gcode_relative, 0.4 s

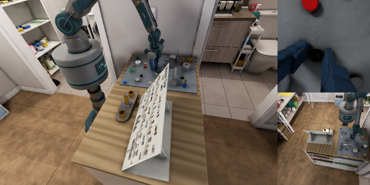R 562 113 21, 4 7 -100, 44 89 8, 29. Base. Camera 694 -761 615, -23 68 -70, 97 24 -8

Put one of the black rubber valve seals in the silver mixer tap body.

G91 G1 X-8.0 Y-15.6 Z0.2 A0.0 B0.1 C-9.7 S28.7
